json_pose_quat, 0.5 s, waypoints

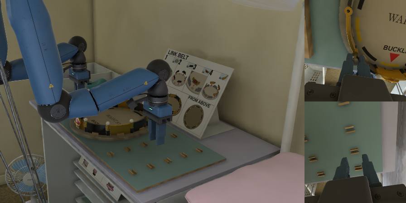R 437 -286 112, 0 0 -100, 0 -100 0, 30. L 403 230 100, 0 0 -100, 0 -100 0, 13. Base. Camera -214 -1191 648, 54 77 -34, 82 -57 2
{"right": {"position": [0.437, -0.286, 0.112], "rotation": [0.001, -1.000, 0.001, 0.001], "gripper": 0.030}, "left": {"position": [0.403, 0.230, 0.100], "rotation": [0.000, 1.000, 0.000, 0.000], "gripper": 0.013}, "base": [0.000, 0.000, 0.000]}

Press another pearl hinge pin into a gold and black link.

{"right": {"position": [0.437, -0.285, 0.112], "rotation": [0.000, -1.000, 0.006, 0.001]}, "left": {"position": [0.403, 0.230, 0.091], "gripper": 0.000}, "base": [0.000, 0.000, 0.001]}
